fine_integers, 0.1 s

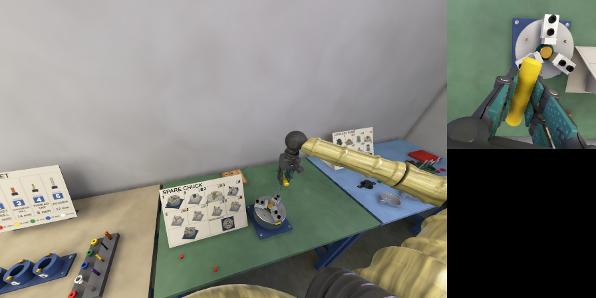R 517 -542 265, 0 1 -100, 38 92 1, 20. Base. Camera 132 -36 834, 76 -33 -57, -40 -92 0
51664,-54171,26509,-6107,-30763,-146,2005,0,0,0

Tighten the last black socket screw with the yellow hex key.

51630,-54127,26550,-1770,-31384,-117,0,-5,1,1
